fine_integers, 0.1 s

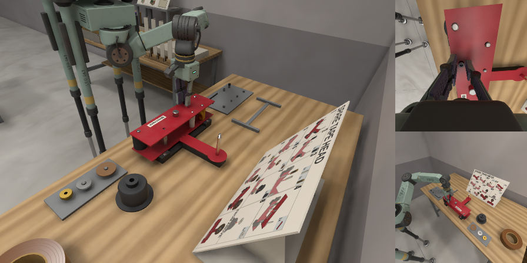R 633 31 109, 0 1 -100, 100 10 0, 19. Base. Camera 1178 -444 522, -56 56 -61, 68 73 5
63266,3109,10943,-21019,-23201,-121,1860,0,0,0

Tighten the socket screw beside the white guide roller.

63269,3098,10964,-17805,-25739,-98,1863,1,0,0
